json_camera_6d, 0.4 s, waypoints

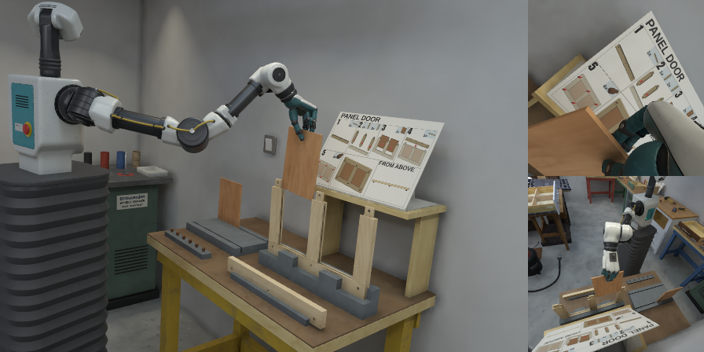R 131 -129 1441, 14 99 0, 78 -11 62, 2, tips 16 38 124, 23 55 126, 6 55 125, -10 43 56, -22 42 51. Base. Camera 607, 8 -98 -19
{"arm": {"position": [0.131, -0.129, 1.441], "rotation": [-0.612, 0.090, 0.786, 0.778, -0.108, 0.618], "gripper": 0.002, "thumb": [0.016, 0.038, 0.124], "index": [0.023, 0.055, 0.126], "middle": [0.006, 0.055, 0.125], "ring": [-0.010, 0.043, 0.056], "little": [-0.022, 0.042, 0.051]}, "base": [0.000, 0.000, 0.000]}

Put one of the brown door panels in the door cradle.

{"arm": {"position": [0.132, -0.131, 1.442], "rotation": [-0.613, 0.090, 0.785, 0.778, -0.106, 0.619], "gripper": 0.000, "thumb": [0.018, 0.047, 0.121], "index": [0.022, 0.049, 0.124], "middle": [0.006, 0.051, 0.124], "ring": [-0.010, 0.044, 0.056], "little": [-0.022, 0.042, 0.050]}, "base": [0.000, 0.000, 0.000]}
